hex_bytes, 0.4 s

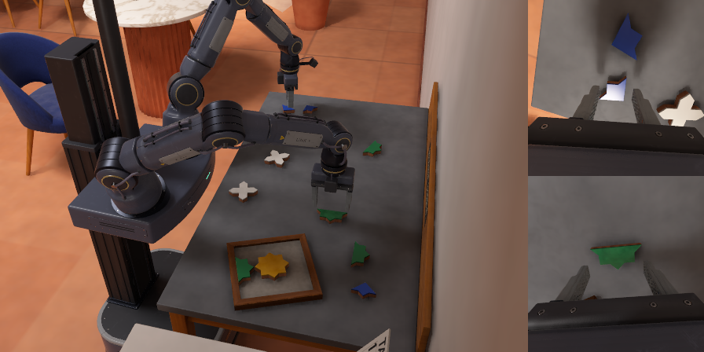R 160 984 1141, 0 100 0, 97 0 -25, 80. L 67 997 1750, 0 100 0, 6 0 -100, 48. Base. Camera 1044, -2 61 79, 100 3 0

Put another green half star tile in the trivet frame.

81581188F7EE7FD7F14658008008008008008008F6800800800
